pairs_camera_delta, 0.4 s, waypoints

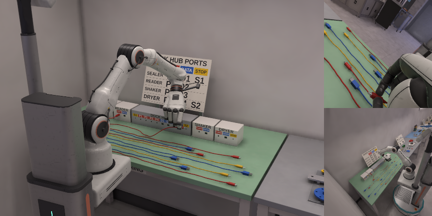R 92 109 1846, 4 97 23, -15 23 -96, 0, tips 24 53 154, 26 79 156, 10 64 89, -14 60 80, -31 60 72. Base. Camera 831, -1 -94 -35

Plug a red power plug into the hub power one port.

position x=-78 y=-17 z=+40 rotation rx=+1.5 ry=-22.3 rz=-12.0 thumb thumb_x=+4 thumb_y=+22 thumb_z=-12 index index_x=+5 index_y=-23 index_z=-14 middle middle_x=+0 middle_y=+0 middle_z=+0 ring ring_x=+0 ring_y=+0 ring_z=+0 little little_x=+1 little_y=-1 little_z=+0 | base forward=+0 left=+0 turn_left=+0.0
